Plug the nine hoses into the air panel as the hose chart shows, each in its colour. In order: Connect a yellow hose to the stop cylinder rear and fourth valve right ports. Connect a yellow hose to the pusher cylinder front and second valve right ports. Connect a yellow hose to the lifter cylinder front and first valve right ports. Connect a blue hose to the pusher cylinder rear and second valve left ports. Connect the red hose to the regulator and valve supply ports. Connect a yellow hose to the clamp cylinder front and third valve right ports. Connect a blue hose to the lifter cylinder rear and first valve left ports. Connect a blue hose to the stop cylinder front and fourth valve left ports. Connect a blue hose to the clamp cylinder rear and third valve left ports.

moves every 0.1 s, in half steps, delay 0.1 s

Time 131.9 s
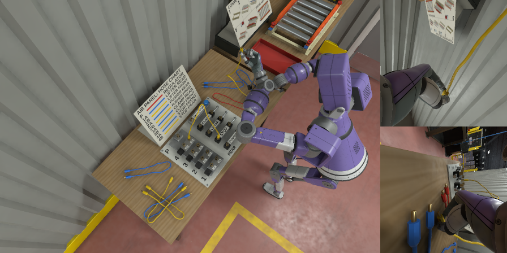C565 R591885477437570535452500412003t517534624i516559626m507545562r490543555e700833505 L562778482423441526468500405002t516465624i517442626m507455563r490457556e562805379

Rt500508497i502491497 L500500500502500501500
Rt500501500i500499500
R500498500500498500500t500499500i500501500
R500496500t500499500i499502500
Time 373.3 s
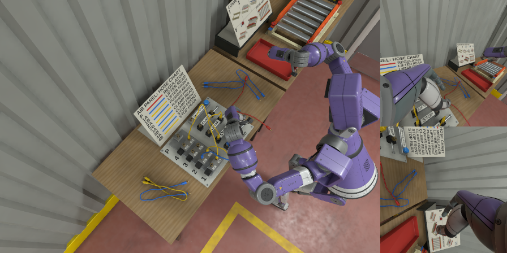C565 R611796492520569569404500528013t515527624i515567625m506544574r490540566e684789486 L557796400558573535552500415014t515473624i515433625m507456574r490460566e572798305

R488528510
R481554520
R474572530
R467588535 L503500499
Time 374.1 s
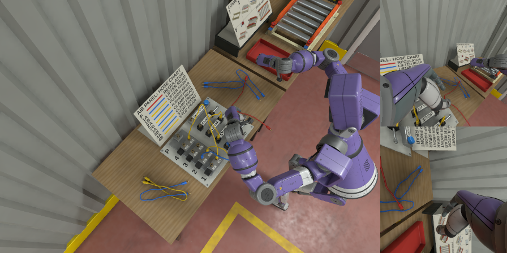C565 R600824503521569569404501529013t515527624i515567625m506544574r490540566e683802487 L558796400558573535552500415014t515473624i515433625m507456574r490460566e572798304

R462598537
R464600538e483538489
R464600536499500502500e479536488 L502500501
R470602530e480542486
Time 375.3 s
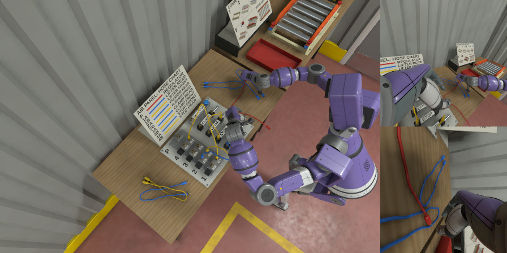C565 R588874515521570569404500529013t515527624i515567625m506544574r490540566e675826480 L558796400558573535552500415014t515473624i515433625m507456574r490460566e572798304

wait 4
R500510496
R499520493501502498500
R496532489
R496538489501502498500
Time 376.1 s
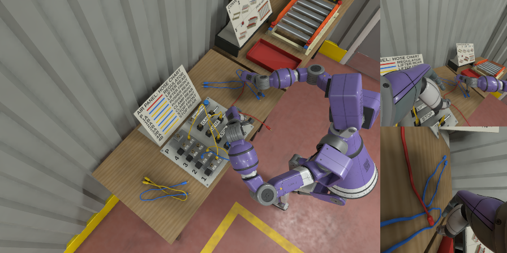C565 R588877514522569569404501530013t515527624i515567625m506544574r490540566e675827479 L558796400558573535552500415014t515473624i515433625m507456574r490460566e572798304

R499538493
R499532497e494508495
R502522501
R501512507
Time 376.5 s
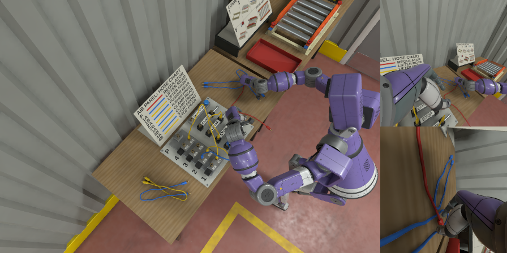C565 R588884513523569569405501530013t515527624i515567625m506544574r490540566e673830477 L558796400558573535552500415014t515473624i515433625m507456574r490460566e572798304

R504508511498500499500
R504504511
R505504509
R503504508i500499500
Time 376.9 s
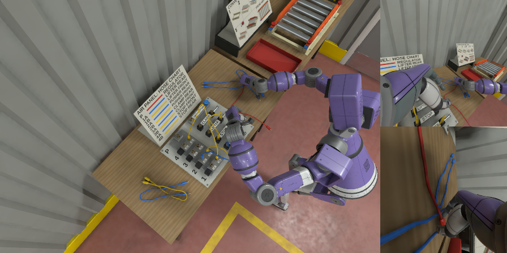C565 R588885515523569568405502530013t515527624i515567625m506544574r490540566e673830477 L558796400558573536552500415014t515473624i515433625m507456574r490460566e572798304

hold
hold
hold
R502504501i500501500
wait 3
R501502503t500505500i500496500
hold
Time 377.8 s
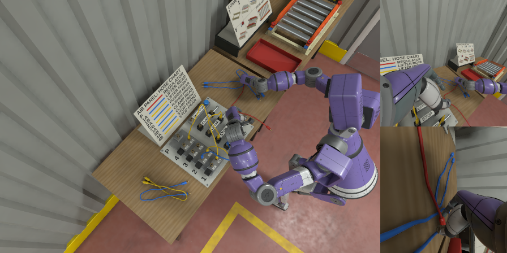C565 R589885515523569568405501530013t515527624i515567625m506544574r490540566e673830477 L558796400558573535552500415014t515473624i515433625m507456574r490460566e572798304

Rt500505500
Rt500505500i500495500
R502502501t500504500i501495500
Rt500504500i501494500
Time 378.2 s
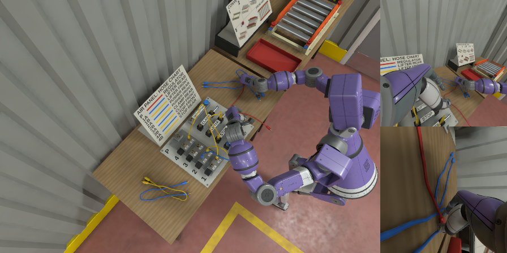C565 R588885516523569568405501530005t515533624i515564626m506544574r490540566e673830477 L558796400558573535552500415014t515473624i515433625m507456574r490460566e572798304

Rt500501500i500497500
Rt501513496i502486495m500500499r500501499
Rt503525489i505474488m500500497r500500497
Rt504534483i507466482
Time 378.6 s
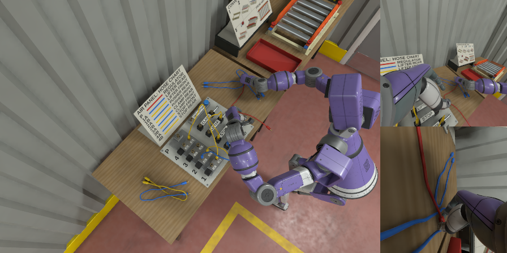C565 R589885516523569568405501530002t515535624i515561626m506544574r490540565e673830477 L558796400558573535552500415014t515473624i515433625m507456574r490460566e572798304

Rm500500497r500500497
Rm500500497r500500497
Rt506531485m500500497
Rm500500497r500500497
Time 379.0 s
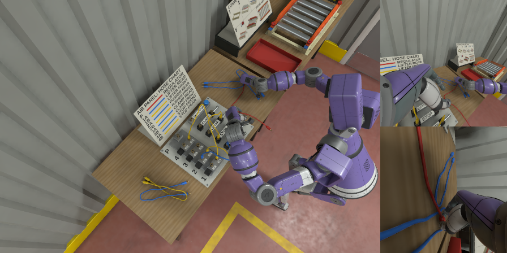C565 R589885516523569568405501530000t513537623i516561625m506544570r490540561e673830477 L558796400558573535552500415014t515473624i515433625m507456574r490460566e572798304

R500500500
R500496500500500500500m500500497r500501497
R500488500
R500476500502500501500t506524489i505473488m500500497r500501498
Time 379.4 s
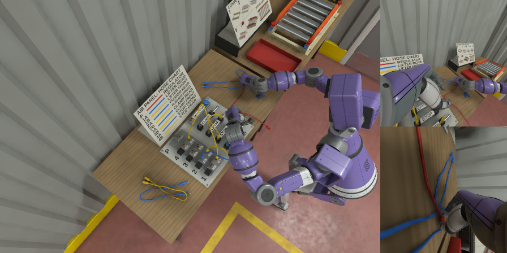C565 R589885516523569568405502530000t513537624i516560625m506544567r490541558e673830477 L558796400558573535552500415014t515473624i515433625m507456574r490460566e572798304

R499466497504498502500t505517494i503481493m500500497r500501498
R498456495508494502500t505513495i503484494 L500500500502500501500
R496448494512492499500i503484494m500501498r500501499
R494444490518488495500r500502499
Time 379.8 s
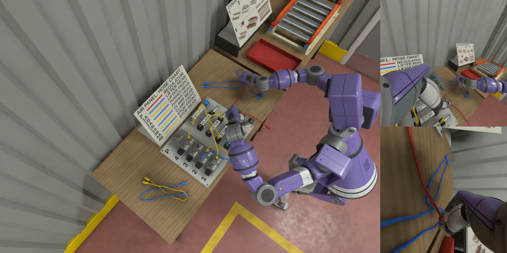C565 R589877515520567572404499528001t515536624i516561626m506544564r490542556e675828479 L558796400558573536552500415014t515473624i515433625m507456574r490460566e572798304

R492446485523486494500e503476508
R492448485527482495500
R491448482531480495500
R492450480531478495500
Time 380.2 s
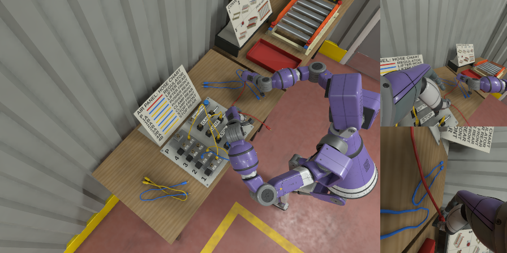C565 R587865513513552584401499516002t516536624i516561625m506545563r490544555e676823481 L558796400558573536552501415014t515473624i515433625m507456574r490460566e572798303

R491450482533478496500
R493448483534478499500 L501502503500498500500
R491446482534480499500 L501504507
R490444484531480500500e509478509 L503508513500494500500
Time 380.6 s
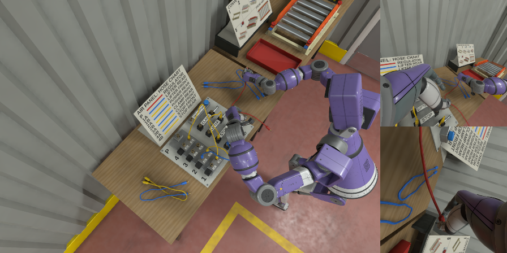C565 R584853509500530595400499500002t516536624i516561625m506545563r490544555e678821482 L558796400558573537553501415014t515473624i515433625m507456574r490460566e572798303

R492440485532480503500e511476510 L505512518500492500500
R492434485534480503500e513478509 L506516523500488500500
R492432485536482504500e516484508 L507520530500486500500
R491432487535482506500e514482507 L508524533500484500500
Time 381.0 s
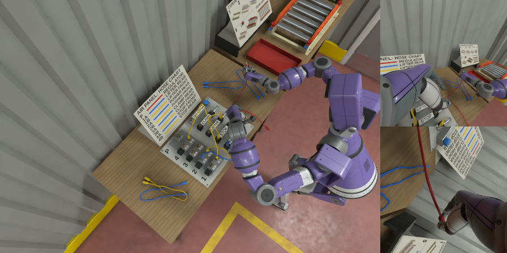C565 R582839506486507599401500486002t516536624i516561625m506545563r490544555e681816484 L559798404555573540559500419014t515473624i515433625m507456574r490460566e572799304

R491430487534482508500e516482508 L508528538500482500500
R491428487534482508500e516478508 L509526536500480500500
R491430487531482509500e514480507 L511528537500482500500
R491426487529482510500e514478507 L510532538500482500500
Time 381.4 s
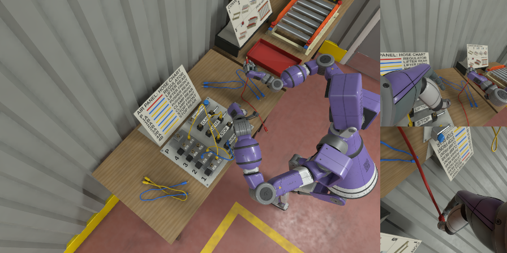C565 R579823503473481594404500472002t516536624i516561625m506545563r490544555e684813486 L561804412549573547569500427014t515473624i515433625m507456574r490460566e572799304

R492426489527484509500e514478507 L509542540500482500500
R492422489525486508500e511476505 L510550538500484500500
R491420491521488508500e507472504 L510560538500484500500
R493418492514490507500 L510570538500484500500
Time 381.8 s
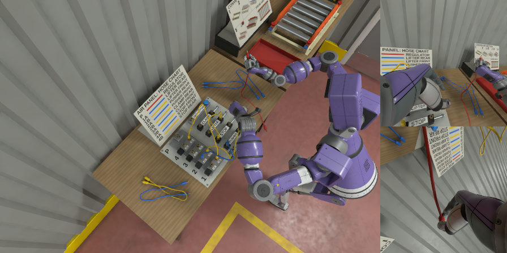C565 R577806500465462586408500462002t516536624i516561625m506545563r490544555e687808487 L563814421544573552577500436014t515473624i515433625m507456574r490460566e571801308

R493420492513492506500 L511576541502484501500
R494420490511492505500 L513580542502486501500
R494416490513492506500e502466501 L513584542500486500500
R493416492511490505500e504462500 L511582541500484500500
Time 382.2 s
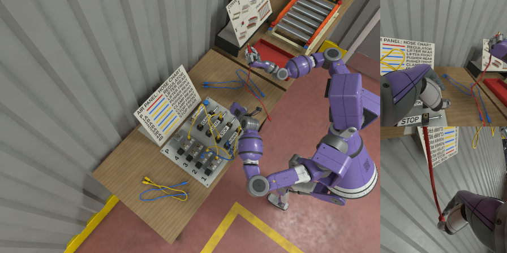C565 R576789498461453580410500456002t516536624i516561625m506545563r490544555e688802488 L565830430538573557583500445014t515473624i515433625m507456574r490460566e569806313

R491416491511490505500e503468499 L513582542500484500500
R493420492511492505500e501472498 L512578539500486500500
R493426492511494505500e499470497 L513580538500486500500
R495432493509494504500 L508564533502488501500
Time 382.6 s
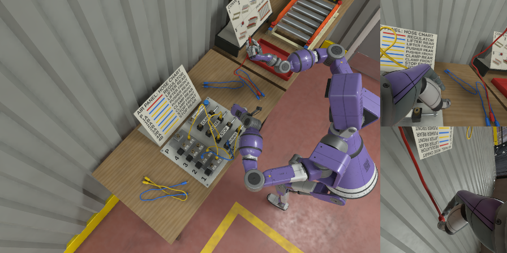C565 R574772496459446573413500451002t516536624i516561625m506545563r490544555e688795487 L567847438532573560589500454014t515473624i515433625m507456574r490460566e568815321

R495446493507494504500 L507552526500490500500
R497464496 L505536518499492502500
R497474496504496502500 L505526513
L501512507500498500500
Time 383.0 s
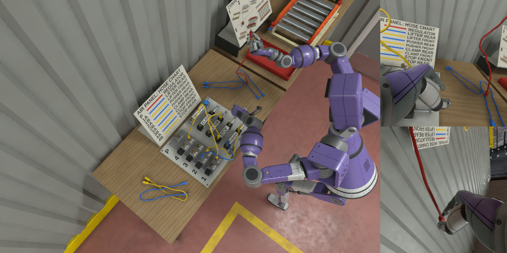C565 R573761495458442569415500448002t516536624i516561625m506545563r490544555e688790487 L569857444527573563591500460014t515473624i515433625m507456574r490460566e569823328

R500496500
hold
L501500498
hold
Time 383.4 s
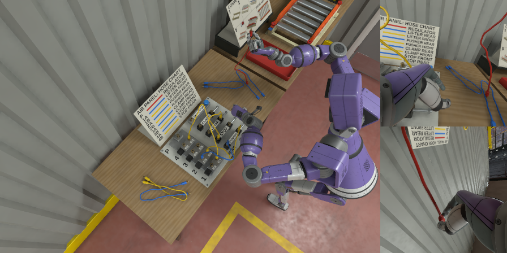C565 R573760494457441568415501447002t516536624i516561625m506545563r490544555e688790487 L569858444527573563592500460014t515473624i515433625m507456574r490460566e570824329

hold
hold
hold
hold
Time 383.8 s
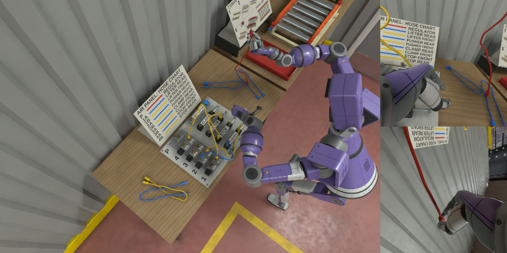C565 R573760494457441568415500447002t516536624i516561625m506545563r490544555e688790487 L569858444527573563592500460014t515473624i515433625m507456574r490460566e570824329

hold
hold
hold
hold
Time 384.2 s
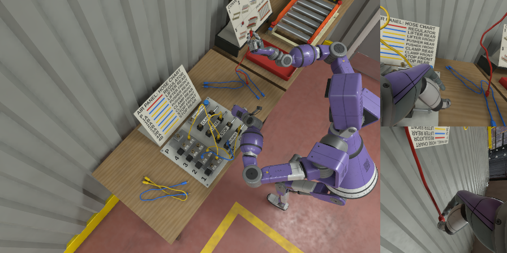C565 R573760494457441568415500447002t516536624i516561625m506545563r490544555e688790487 L569858444527573563592500460014t515473624i515433625m507456574r490460566e570824329

hold
hold
hold
hold
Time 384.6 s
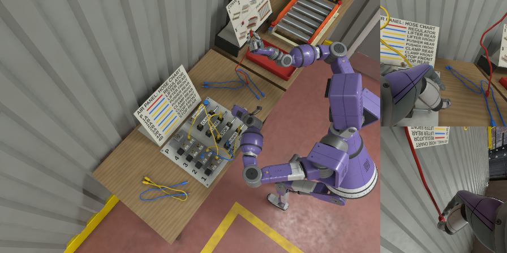C565 R573760494457441568415500447002t516536624i516561625m506545563r490544555e688790487 L569858444527573563592500460014t515473624i515433625m507456574r490460566e570824329

hold
hold
hold
L501500503t500502500i500499500
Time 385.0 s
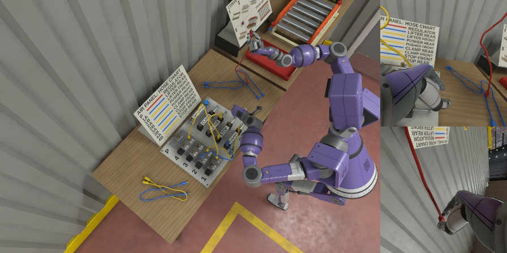C565 R573760494457441568415500447002t516536624i516561625m506545563r490544555e688790487 L569858444527573563592500460014t515473624i515433625m507456574r490460566e570824329

L502504510t500503500i500497500
L505510521504500497500e500504518
L511518537505500494500
L515524552506500492500
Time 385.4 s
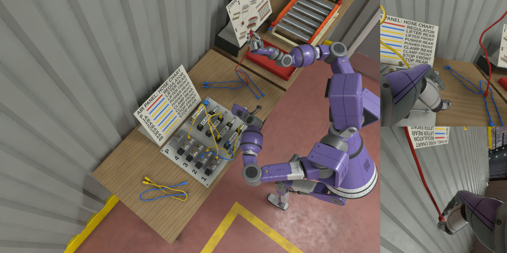C565 R573760494457441568415500447002t516536624i516561625m506545563r490544555e688790487 L570859447528572564592499460018t515476624i515430625m506456574r490460566e570825331

L518530563508500493500
L519534570509498491500
L520534572509498491500
L520534572510500489500e523530562
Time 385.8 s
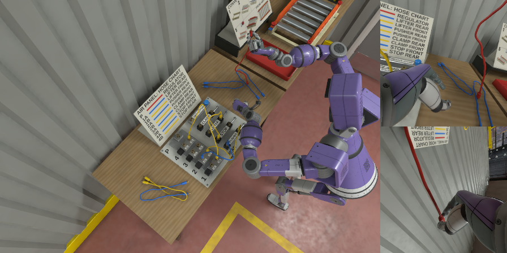C565 R573760494457441568415500447002t516536624i516561625m506545563r490544555e688790487 L574865461533566568592495460018t515476624i515430625m506456574r490460566e572831341

L519534570512500490500e524528559
L519534570511498492500e530530562
L519534570509498491500e534530562
L521532571509498491500e540526564
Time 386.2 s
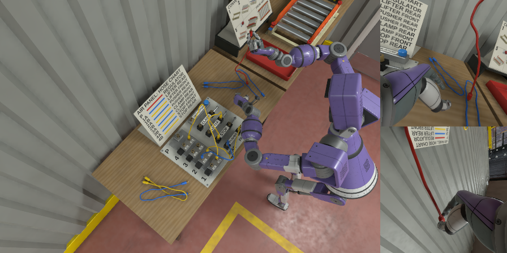C565 R573760494457441568415500447002t516536624i516561625m506545563r490544555e688790487 L578872476537559572591492460018t515476624i515430625m506456574r490460566e577838355

R500500500 L520530568509500491500e541520562
L519528565508500493500e541516561
L517522555507498495500e536510553
L517514546e532504547
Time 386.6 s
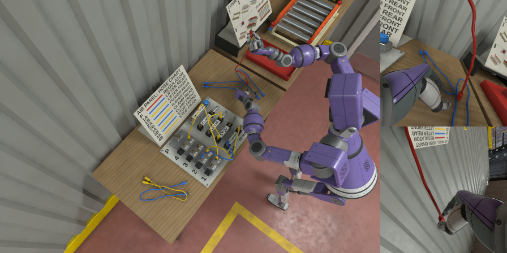C565 R573760494457441568415500447002t516536624i516561625m506545563r490544555e688790487 L583878490541552575590488459018t515476624i515430625m506456574r490460566e586842368

L514506540e529498541
L514502536
L514500531
L512500526
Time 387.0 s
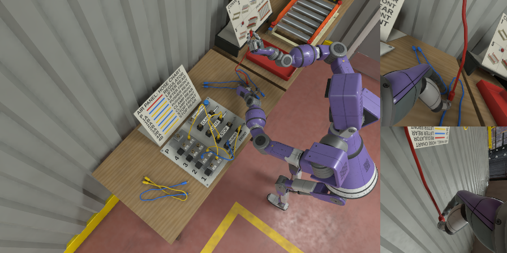C565 R573760494457441568415500447002t516536624i516561625m506545563r490544555e688790487 L586879499541551576591488459018t515476624i515430625m506456574r490460566e592842377

L510500521500500500500
L506500514
hold
hold
